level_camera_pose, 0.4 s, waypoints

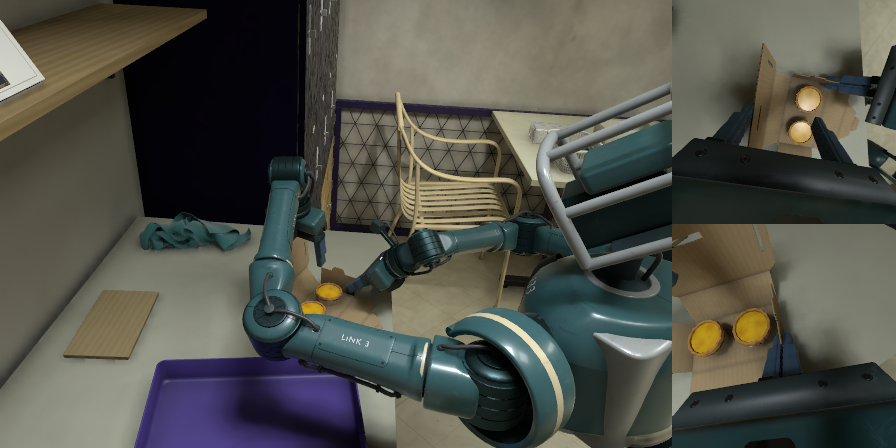R 70 706 971, -63 71 33, 47 1 88, 1. L -43 613 950, 12 96 24, 88 2 -48, 81. Base. Camera 735, 2 49 87, 100 -4 0
R517677493437571533547501588001 L489653488512596524588502452081 B500500500

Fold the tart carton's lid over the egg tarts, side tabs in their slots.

R517677493438571534548501588000 L491660472512595528583506445088
